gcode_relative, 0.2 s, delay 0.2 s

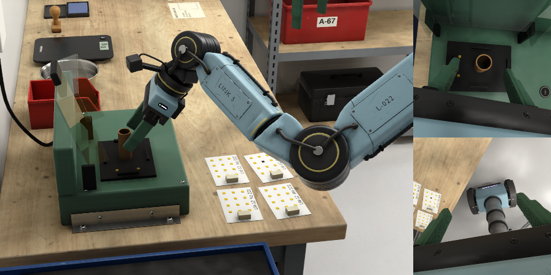R 421 23 253, 0 0 -100, 0 -100 0, 110. L 536 502 130, 46 35 -82, 59 -81 -1, 74. Camera -226 1359 789, 49 -71 -50, -82 -57 2

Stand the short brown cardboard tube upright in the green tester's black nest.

T2 G91 G1 X-11.3 Y-9.2 Z20.8 A0.1 B-0.1 C-0.1 S106.2
